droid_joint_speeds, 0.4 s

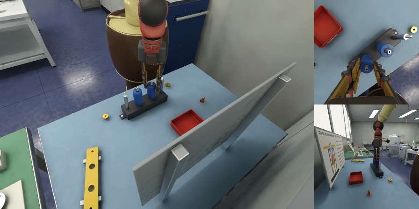R joints 33 7 36 105 0 32 12, 427 -253 942, 0 0 -100, -70 -71 0, 35. Torso joints 258. Camera 785 -570 1377, -46 45 -76, 67 74 4

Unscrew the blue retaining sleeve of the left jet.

[0.00, 0.01, -0.01, 0.00, 0.00, 0.01, -2.08, 0.80, 0.000]
